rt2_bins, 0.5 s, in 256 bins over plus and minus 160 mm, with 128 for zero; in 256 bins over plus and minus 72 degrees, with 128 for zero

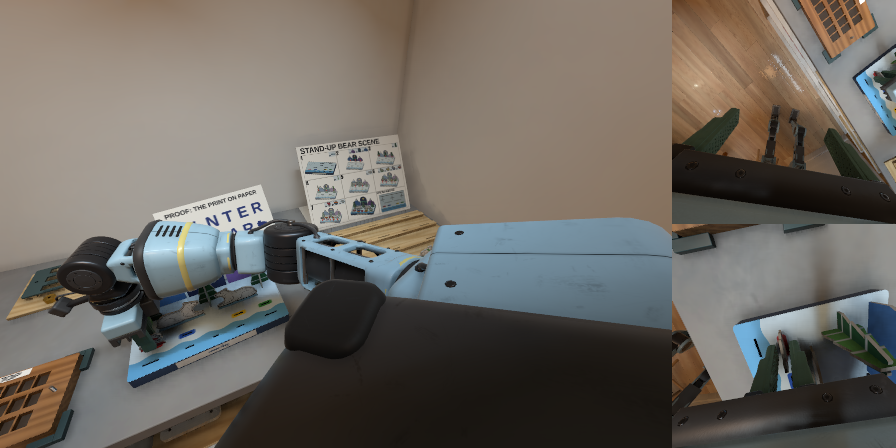R 593 -178 50, 0 1 -100, 82 -58 0, 16. L 493 125 331, 0 0 -100, 0 -100 0, 110. Base. Head -63 34. Camera 116 -79 541, 37 -74 -56, -89 -45 0

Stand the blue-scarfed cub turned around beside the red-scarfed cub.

0 128 128 138 128 128 128 210 128 128 128 128 128 128 0 128 128 128 128 128
